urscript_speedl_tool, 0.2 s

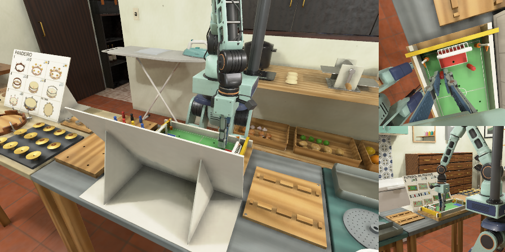R 125 422 618, 0 100 -1, -43 -1 -90, 13. Base. Camera 1296, 1 50 86, 100 -1 0

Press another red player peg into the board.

speedl(in_tool([-0.002, 0.000, 0.006, 0.00, 0.00, 0.00]), a=5)
rq_move(255)
set_base([0.000, 0.000, 0.00])
